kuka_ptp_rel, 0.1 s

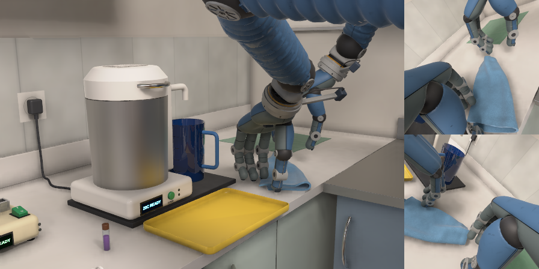R joints 130 11 -23 92 79 -37 -113, 739 -471 70, 0 0 -100, 90 43 0, 50, tips 26 37 198, 37 113 200, 8 113 200, -22 114 193. L joints 99 -3 66 80 -118 -47 72, 701 -241 29, 4 -3 -100, -86 50 -5, 58, tips 26 -30 199, 37 -113 200, 7 -115 200, -22 -115 194. Torso joints 306. Camera 145 712 371, 61 -76 -21, -78 -63 -1

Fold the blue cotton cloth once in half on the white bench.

R: GRIP(50.0)
L: GRIP(44.7)
L: SET_thumb({thumb_x 1.1, thumb_y -3.3, thumb_z 0.0})
L: SET_index({index_x 0.0, index_y 1.5, index_z -0.2})
L: SET_middle({middle_x 0.0, middle_y 1.1, middle_z 0.0})
